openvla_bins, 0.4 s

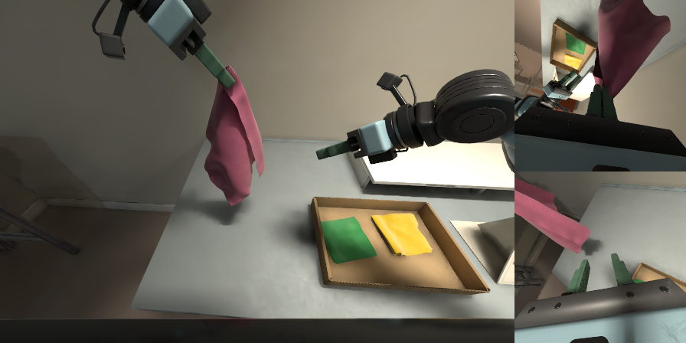R 157 -44 400, -58 19 79, 75 -26 61, 40. L -55 -163 320, 56 44 70, -29 -69 67, 2. Base. Head 0 46. Camera 575, 0 -70 -72

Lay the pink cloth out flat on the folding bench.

124 147 140 163 97 129 82 128 128 128 128 128 128 1 128 128 128 128 128
